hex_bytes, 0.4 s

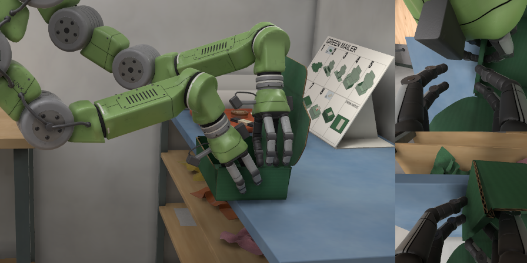R 138 492 1342, 51 85 15, -27 0 96, 5, tips 18 5 143, 18 26 144, -18 23 145, -18 2 144. L 182 428 1338, 8 94 -33, -19 34 92, 46, tips 18 31 148, 18 -31 147, -18 -31 147, -18 33 147. Base. Camera 531, 1 27 96, 100 -5 0

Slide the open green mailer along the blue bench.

8037FF7FB800800800FFF8018137ED8007D57E98007B67C480081C7E58478FE6296CF7EA96E9E07FE79E7E58008008008008008008007BD7F1800800800
